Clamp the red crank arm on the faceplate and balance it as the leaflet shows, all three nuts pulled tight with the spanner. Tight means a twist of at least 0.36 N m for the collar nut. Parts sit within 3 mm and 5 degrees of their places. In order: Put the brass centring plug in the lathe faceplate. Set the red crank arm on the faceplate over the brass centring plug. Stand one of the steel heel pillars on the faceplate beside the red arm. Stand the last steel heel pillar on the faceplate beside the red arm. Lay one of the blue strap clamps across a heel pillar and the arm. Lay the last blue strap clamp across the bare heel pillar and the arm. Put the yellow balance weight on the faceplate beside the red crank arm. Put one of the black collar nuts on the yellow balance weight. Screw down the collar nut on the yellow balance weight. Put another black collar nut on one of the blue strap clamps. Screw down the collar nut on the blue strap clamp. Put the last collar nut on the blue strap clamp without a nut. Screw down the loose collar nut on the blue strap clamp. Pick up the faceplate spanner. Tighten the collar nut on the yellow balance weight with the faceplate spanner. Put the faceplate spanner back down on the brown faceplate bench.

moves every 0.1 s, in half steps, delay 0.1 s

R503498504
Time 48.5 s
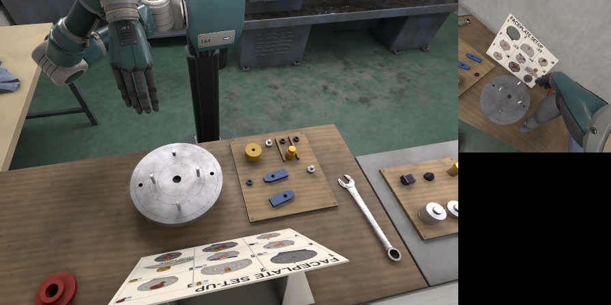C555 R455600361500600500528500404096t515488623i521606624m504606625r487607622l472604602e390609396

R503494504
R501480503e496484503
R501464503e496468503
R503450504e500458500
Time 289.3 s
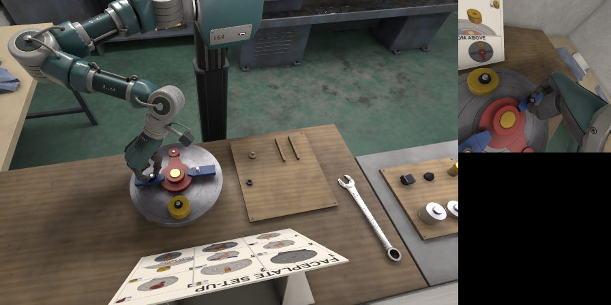C555 R447659340501600500416501445005t514533624i516561625m507545563r490543556l478542551e391598382

R501498504500404502500t501499500
R501498504500390502500t500498500i500502500
R503498503500388500500t500498500i500502500
R503498503498390500500t500496500i500504500
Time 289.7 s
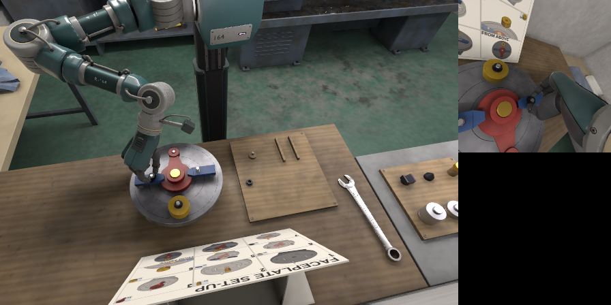C555 R447658340500600501459501409008t515531624i516563626m507545563r490543556l478542551e381595394

R501498502499400498500
R501496502499414498500t500498500
R501496502499422498500m500499505r500498504l500499502
R501498502499426498500t500499500m500499506r500499503l501498505
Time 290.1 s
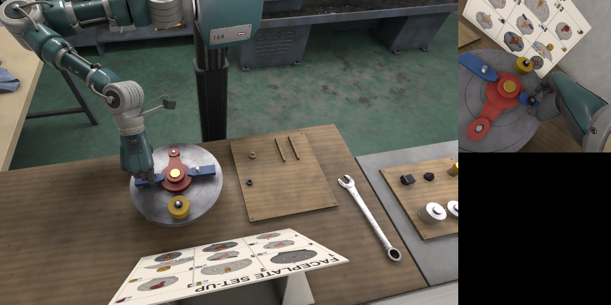C555 R447658340499600501532501405013t515527624i516567626m507545563r490543556l478542551e374592410

R502498500499430498500m499500506r500498507l500499504
R500498500500430500500m499500506r500500504
R502498500500428500500m500500505r500500504l500500502
R502500500500424500500i499500500m500499503r500500502
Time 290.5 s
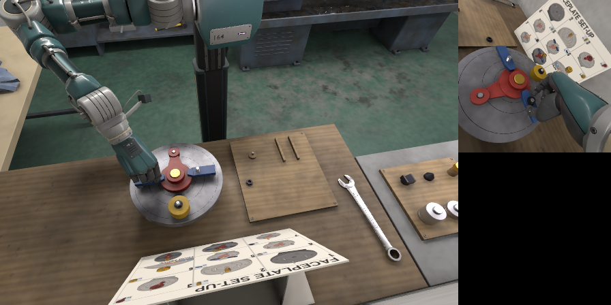C555 R447658340499600500576501435013t515527624i516567626m506544570r490541562l478540556e373591412

R503500503500420498500m500500502r500500502l501500502
R503498503500412498500r500500502
R503498503500400500500l500500502
R503498503500390500500r500499501l500500501
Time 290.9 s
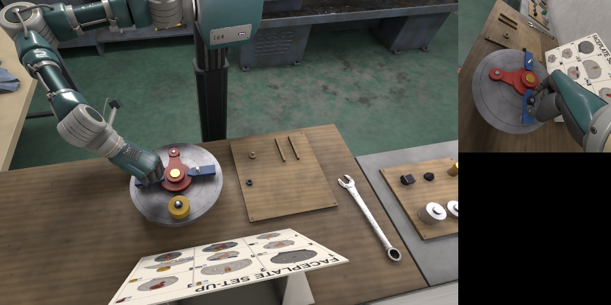C555 R447658340500600500599500489013t515527624i515567626m506543574r490541565l478540558e376593403

R503498503500386500500e553502414
R501500504500388500500l501499501
R501496502500388502500i500498500e561496424
R501502506500388502500t500504501i500493500
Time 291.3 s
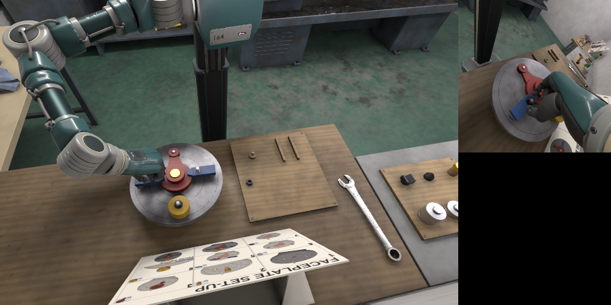C555 R447658339501600499576500565013t515527624i515567626m506543574r490540566l478540559e387595387

R500500502500388502500i501493500
R499502504501416504500t500505500i501493500
R501500502499460504500t500506499i500498499
Rt500506499i500498499
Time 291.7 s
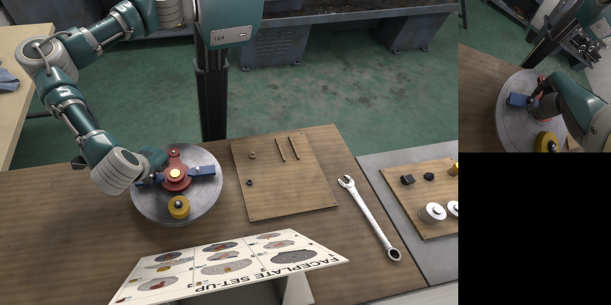C555 R448658340501600500507500600007t515530625i515562626m506544574r490540566l479539560e398596375

R498500501500500502500t500504499i501493498
Rt501508498i502488497m500500498r500500498l500501498
Rt503511496i503484495m500500497r500500497l501500497
R501498502500528500500m500500497l501500497
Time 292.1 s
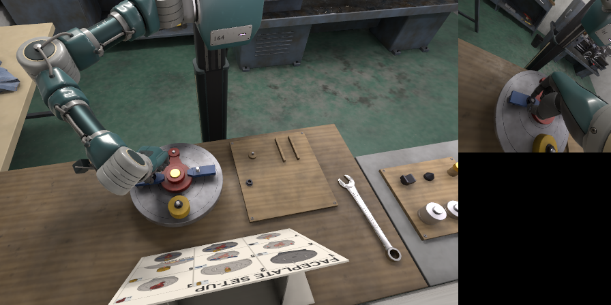C555 R447659340500600500506500600005t514532624i515561626m506544574r490540565l479539559e398596374

R501500502500574500500i502486496m500500497r500500497l501500497e466498531
R500500502498604500500m500500497r500500497
R500498502498612500500m500500497l500500498
R500500502500614500500m500500497r500500497l500500498
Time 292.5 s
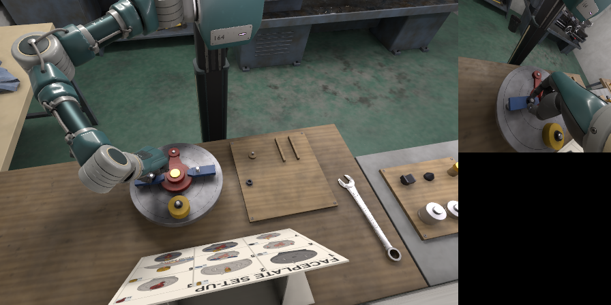C555 R447659340500600500549500587005t515532624i516560626m506544570r490540562l479539555e392596380

R500500502500614500500
R497498503500614500500t502512497m500500497r500501497l500501498
R497500503498612500500
R499500504498604500500m500500497l500501498
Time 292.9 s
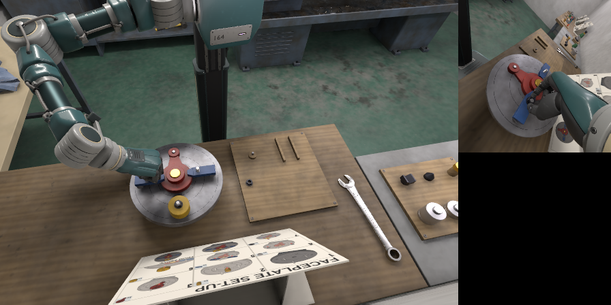C555 R447659340499600501598501522005t514532624i516560626m506544566r490540559l479540553e380594396

R499500504498590500500t503511497r500501499l500501499
R501500504500582500500
R501500504500576500500m500501499r500501499l500501499
R501500506498572500500
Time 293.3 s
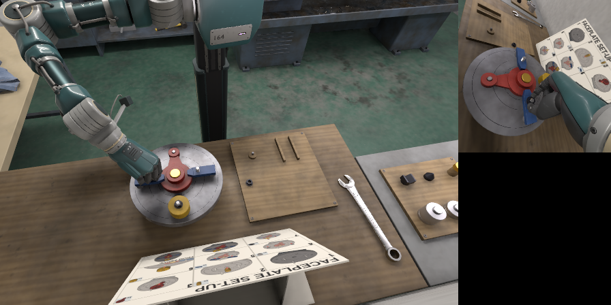C555 R447659339499600501589501454004t515532624i516560626m507544564r490541557l478541551e374592409

R501500506498570500500
R503500507500572500500r499502499
R503500507500574500500
R503500505500576500500
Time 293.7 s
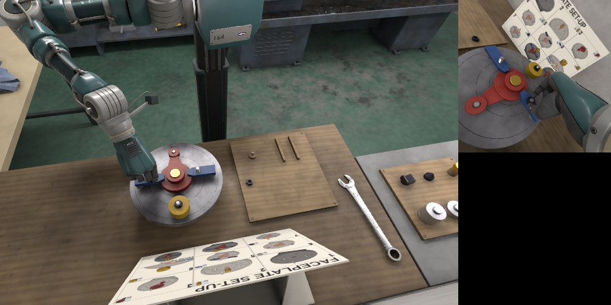C555 R447659339500600500553500415005t515532624i516560626m507545563r490542556l478542551e373591412

R503500505500582500500
R503500505500592500500e525514436
R505500505500602502500
R505500503500608502500e556516400
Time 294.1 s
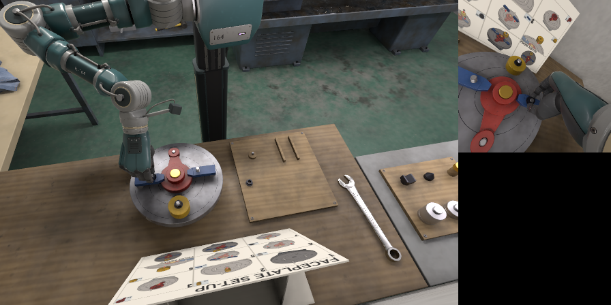C555 R447658340501600500485500401005t515532624i516560626m507545563r489543556l478542550e378594399

R503500503500610500500
R503500503501612502500
R505498503501578502500t502507498i501492497
R505498503500492502500t500501500i500499500e497496503
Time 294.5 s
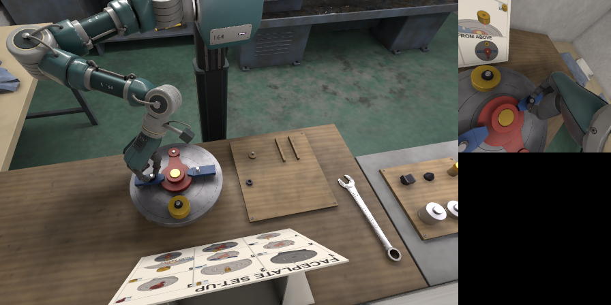C555 R447659340501600500424501435005t515532624i516560626m507545563r489543556l478542550e389597384

R503496505500422500500t501499500i500501500e450480558
R501496506500394500500t501498500i500501500
R501498504500388500500t500498500i500502500
R503498503500390500500t500497500i500502500
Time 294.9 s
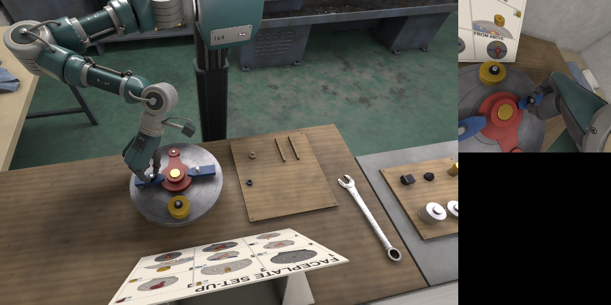C555 R447658340500600501461501408008t515530624i515563626m507545563r489543556l478542550e379594397

R503498503499396498500t500494500i500506499m500499503r500498502l501499502
R501498502499408498500t500496500m500498504r500499504l500499503
R500496502499420498500t500499500i499503499m500499507r500498507l501498506
R502498500499426498500m500500506l500499504
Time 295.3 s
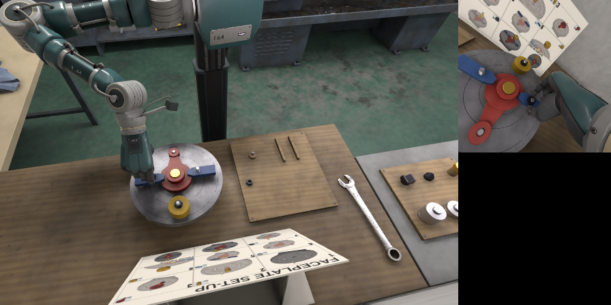C555 R447658340499600501533501406015t515526624i515568626m507543566r490542559l478541553e373592411

R502498500499428498500i500499500m500500503r500500504
R500498500500430498500m500500502r500500502l500500502
R500498500500430500500i500499500m500500502r500500502
R501500502500426500500
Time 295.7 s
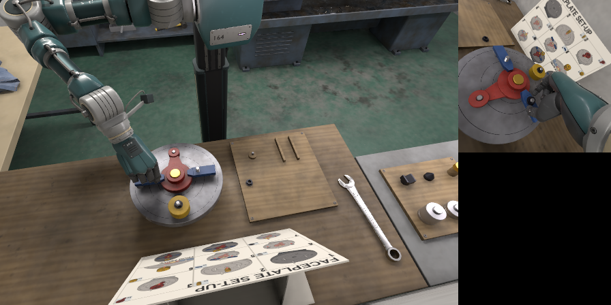C555 R447658340499600501572501431014t515527624i515568625m507543571r490541564l478540557e373591412

R503498503499422498500m500500502r500500501l501500501
R503498503499416498500m500500502r500499501l501500501
R503498503500404500500e528508435
R503498503500392500500l500500501
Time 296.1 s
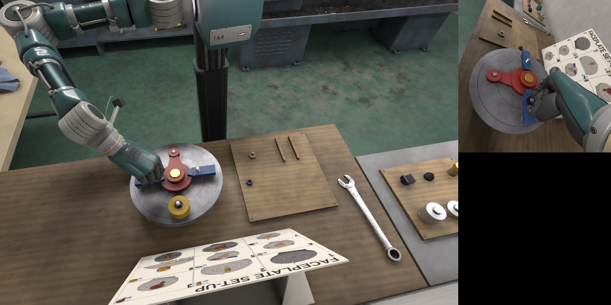C555 R447658340500600500598500482013t515527624i515568625m507543573r490541565l479540558e375593405

R504498501500388500500l500499501
R503500503500388500500e557506415
R501498504500388502500
R499498504500386502500t500503500i500496500
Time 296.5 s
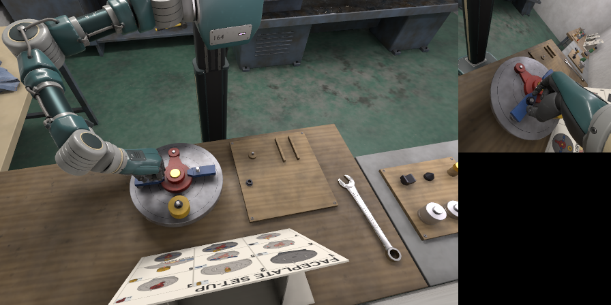C555 R447659340501600500581499559013t515527624i515568625m507543574r490540566l478539560e385595388

R501500504500386502500t500505500i500495500
R501502502499402504500i500495500e550500452
R500500502501444504500t500504500i500495500
Rt500499500i500495500
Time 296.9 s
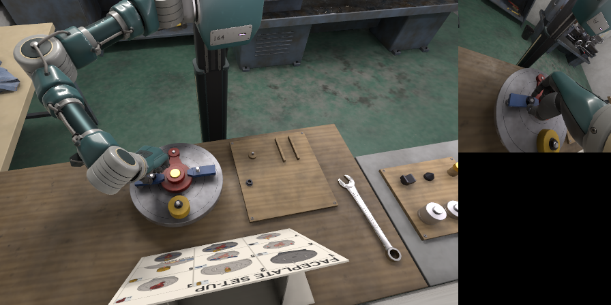C555 R447659340501600500509500600007t515531624i515563626m507543574r490540566l478539560e398595374

R498500501500498502500t501502499i501497499
R500500502t501507498i501493497m500500498r500500498l501501498
R501500502498514501500t501506499i501495498m500500497r500500497
R501500502500556502500m500500497l501500497
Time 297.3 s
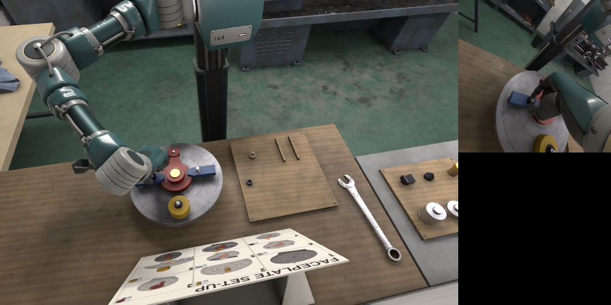C555 R447659340500600500507500600006t514531624i516561625m507543573r490540565l479539558e398595375

R501498502500594500500m500500497r500500497l500500498
R500498502500608500500t501506499i500495499m500500497r500500497l500500498e443494559
R501498502498612500500i501493498m500500497l500500498
R503500503498612500500t502507498i501491498m500500497r500501497l501501498
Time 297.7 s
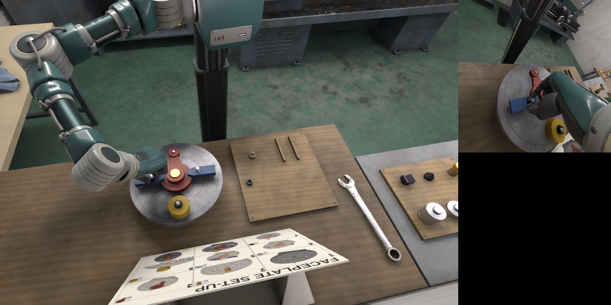C555 R447659340499600500560500580005t514532624i515562625m507544570r490540562l479539556e390595382

R501500504499612498500t502508497i502490497m500500497l501501498
R501498502499612498500t502510497i501490497m500500497r500501497l500501498
R501498502498608500500m500500497l500500498
R501498504498596500500i501490497r500501498l500501498
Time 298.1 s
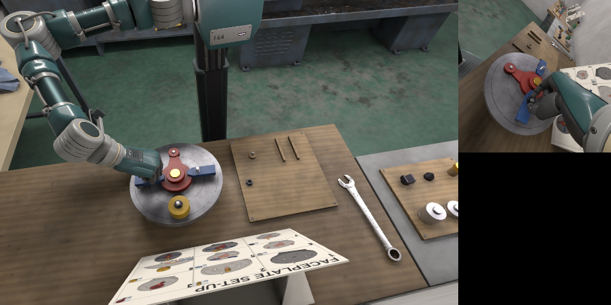C555 R447659340499600500600501509005t515532624i516561625m507544566r490541559l479541553e378594399

R501500504498584500500m500501498
R501500502500576500500r500501499l500501499
R501498504500572500500
R501498504498570500500t501508498i501491497r500501499
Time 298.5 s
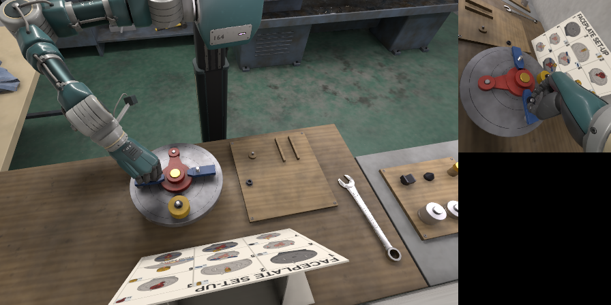C555 R447659340499600501585501447005t515533624i515561625m507545563r490542557l478542551e373592410

R503500505498570500500t501509498i502490497
R503500505500572500500t501509497
R503498503500574500500t501508498
R503498503500578502500t501509497i501489496
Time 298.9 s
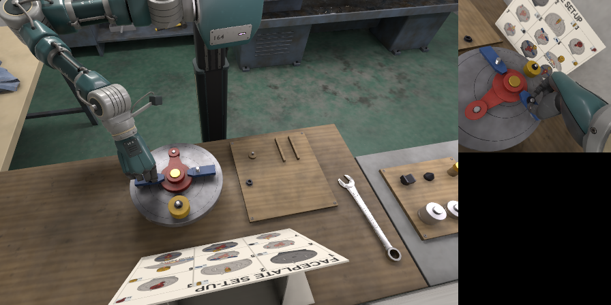C555 R447659340500600501546500411005t515533624i516561625m507545563r490542556l478542551e373591412

R503498503500588502500t502509497
R501498502500598500500e534514426
R501498502500604500500
R503498503500610502500e562516400
